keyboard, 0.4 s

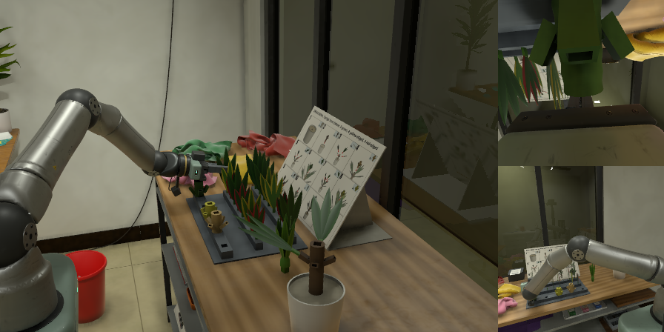R -79 597 1497, 94 21 28, -28 0 96, 1. Base. Camera 703, -1 37 93, 100 2 0

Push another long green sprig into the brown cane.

> a1 r46 s3 i1 e1 j4 x1
